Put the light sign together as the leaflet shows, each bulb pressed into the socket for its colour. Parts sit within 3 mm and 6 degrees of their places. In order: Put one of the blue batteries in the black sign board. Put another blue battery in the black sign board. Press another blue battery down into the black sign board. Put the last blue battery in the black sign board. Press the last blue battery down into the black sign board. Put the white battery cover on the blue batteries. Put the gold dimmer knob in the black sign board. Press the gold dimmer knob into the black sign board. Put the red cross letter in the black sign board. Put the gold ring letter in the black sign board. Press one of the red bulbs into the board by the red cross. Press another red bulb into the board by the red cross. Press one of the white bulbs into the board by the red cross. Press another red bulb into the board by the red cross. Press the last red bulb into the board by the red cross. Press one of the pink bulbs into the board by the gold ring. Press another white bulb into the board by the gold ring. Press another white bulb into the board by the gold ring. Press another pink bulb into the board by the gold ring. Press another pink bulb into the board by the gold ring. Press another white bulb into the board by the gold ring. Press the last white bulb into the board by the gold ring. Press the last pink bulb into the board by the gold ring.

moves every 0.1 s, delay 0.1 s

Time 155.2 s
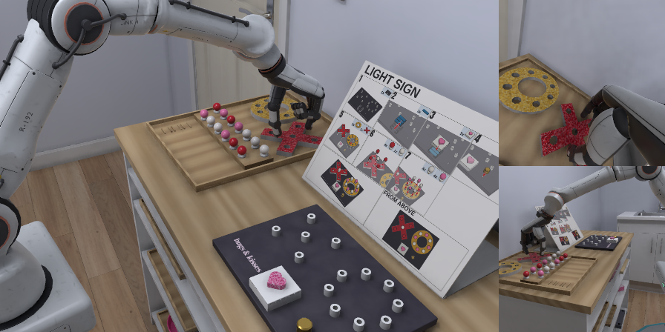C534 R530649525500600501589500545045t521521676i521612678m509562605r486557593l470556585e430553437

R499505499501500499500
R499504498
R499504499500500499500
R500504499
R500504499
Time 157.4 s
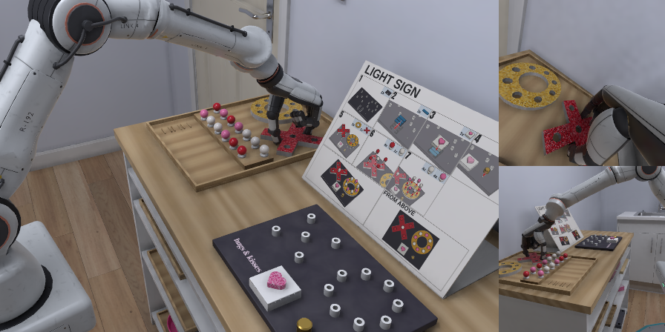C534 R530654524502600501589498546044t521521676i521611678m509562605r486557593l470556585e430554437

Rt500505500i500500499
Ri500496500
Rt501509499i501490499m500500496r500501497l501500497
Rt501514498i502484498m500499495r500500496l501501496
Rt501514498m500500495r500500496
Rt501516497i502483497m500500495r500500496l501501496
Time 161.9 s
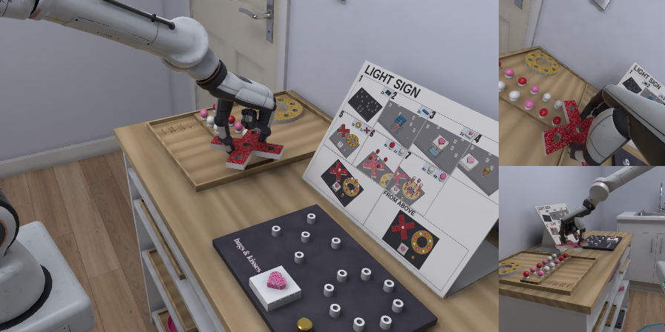C534 R500638484502600502588497547037t521526677i522606678m509563589r486561579l469559572e396534403

R511501461
R514501460t502516498i501485498
R515501461500499500500
R516501461
R516502462
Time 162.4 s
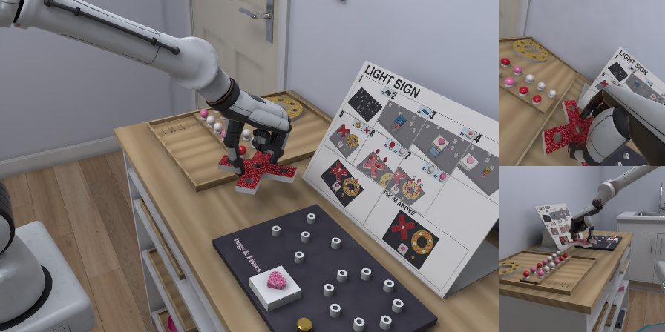C534 R507639463501600503588498548037t522526677i521606678m509563589r486561579l469559572e393533399

R516502462
R517502462
R517503464
R518505466499499500500
R519506466
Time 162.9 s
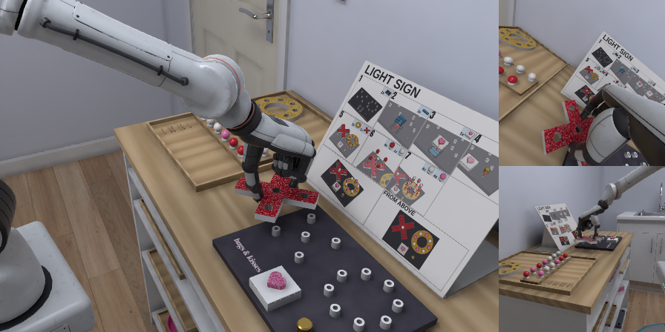C534 R516640443501600503588498548037t522526677i521606678m509563589r486561579l469559572e396534399

R520505466499500499500
R518505471
R516505477
R512505483
R507504489
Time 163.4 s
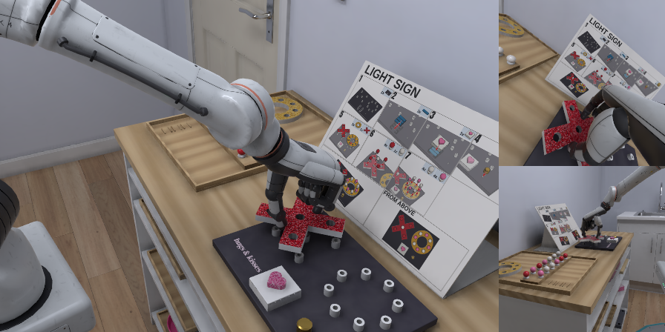C534 R527644426501600502587498549037t522526677i521606678m509563589r486561579l469559572e405535399

R502502494
hold
hold
hold
hold
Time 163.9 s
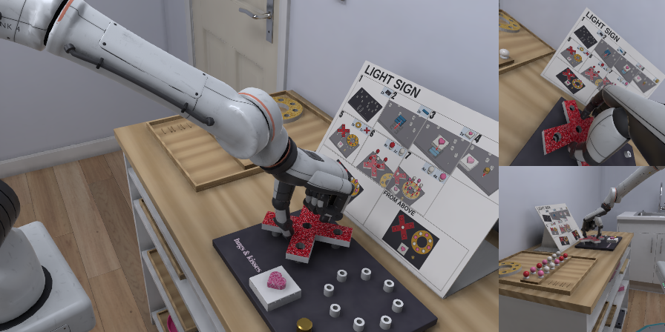C534 R529645423502600502587498549037t522526677i521606678m509563589r486561579l469559572e408535399

hold
R499499501
hold
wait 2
Rt500515497
R499500500500499500500
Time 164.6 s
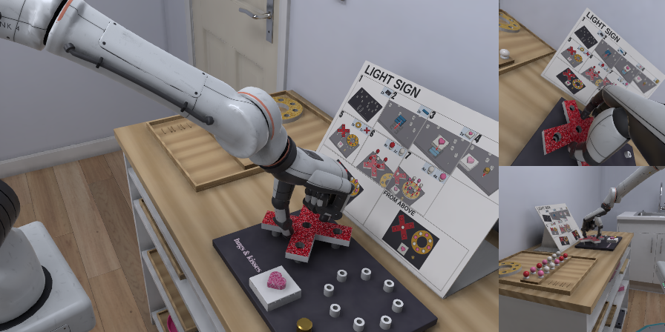C534 R529645424502600502587498549037t522526677i521606678m509563589r486561579l469559572e407535399

R499501500
R499502499499499501500
R499502499
R500501500500500500500
R500501500
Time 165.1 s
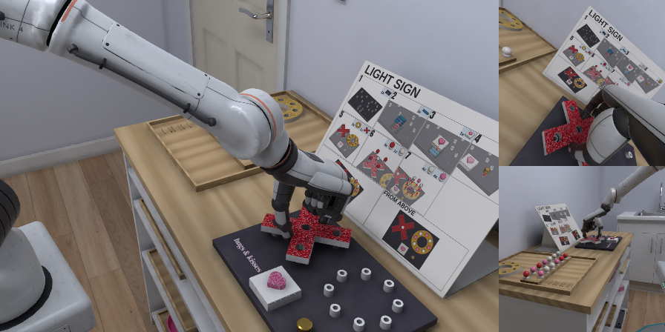C534 R529646423501600501587499550037t521527676i521606678m509563589r486561579l469559572e408535399

hold
R499500499
R499501499
hold
R499501500
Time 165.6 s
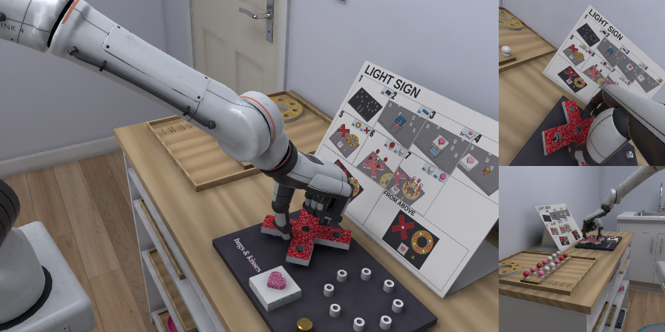C534 R529647423501600501587499550037t521527676i521606678m509563589r486561579l469559572e409535399

R499501500
hold
R499502500
R499502500
R499499500
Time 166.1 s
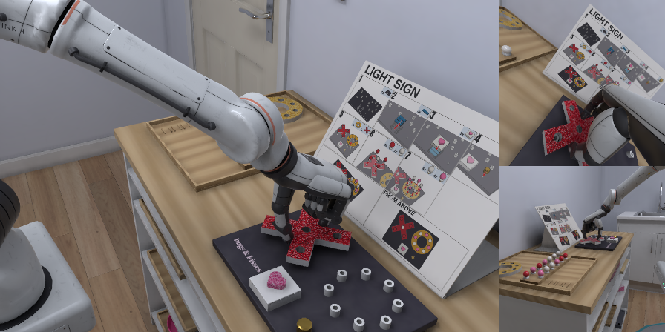C534 R529647423501600501587499550037t521527676i521607678m509563589r486561579l469559572e409535399

hold
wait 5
R499499500
R499499500500501499500
hold
R499499500
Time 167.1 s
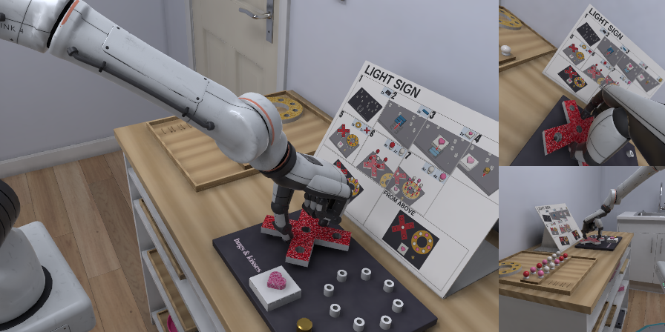C534 R528647423502600501587498549037t521527676i521607678m509563589r486561579l469559572e408535399

hold
R499500500
hold
R499501500
hold
R499501499
